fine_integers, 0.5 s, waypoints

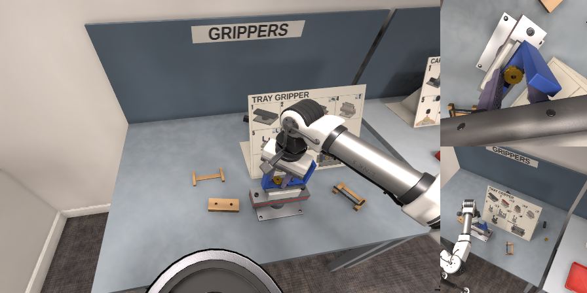R 551 -190 144, 0 0 -100, 63 78 0, 30. Base. Camera 249 -5 626, 67 -5 -74, -7 -100 0
55056,-18982,14385,-10407,-29611,-57,3001,0,0,0

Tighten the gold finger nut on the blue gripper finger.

55051,-18977,14361,-12905,-28608,-48,2201,-4,10,-2
